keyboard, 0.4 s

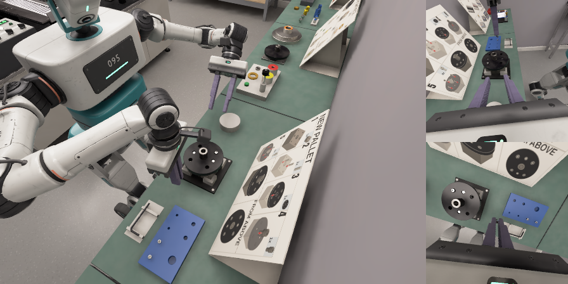R -106 551 306, 0 100 -1, -29 -1 -96, 8. L 11 548 580, -25 62 -75, -95 0 32, 40. Base. Camera 695, -1 79 61, 100 1 0

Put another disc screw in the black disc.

R> d29 r4 w82 q7 l1 x8
